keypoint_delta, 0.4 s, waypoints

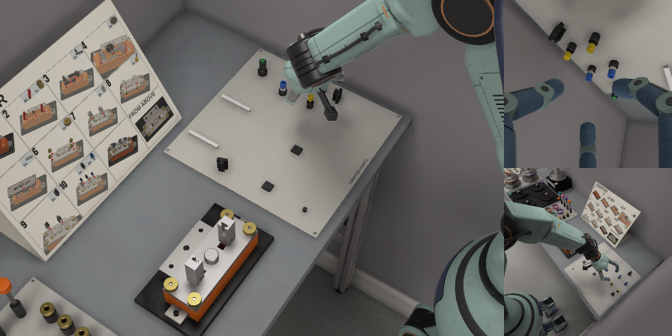R 113 1021 958, 4 79 61, -100 -1 8, 55, tips 0 -36 147, 31 18 146, -31 17 147. Base. Camera 1153, 0 81 58, 100 0 0

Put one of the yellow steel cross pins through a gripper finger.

R515568523496504499508455548t500501500i500500500m500500500 B500500500
